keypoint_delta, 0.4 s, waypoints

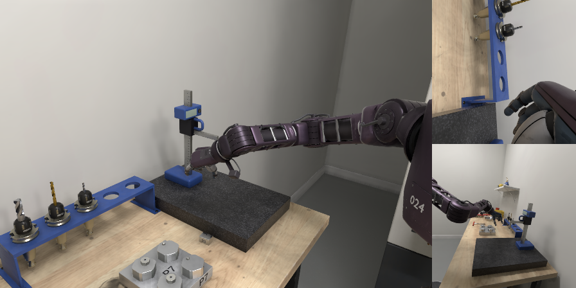R -33 431 852, -4 83 56, -100 -7 3, 46, tips 12 -1 104, 13 79 105, 5 36 62, -8 34 55, -18 33 49. Camera 623, 1 36 93, 100 -3 0

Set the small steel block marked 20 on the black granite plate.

R486589441548517420555525481t500499500i500501500m500500500r500500500l500500500
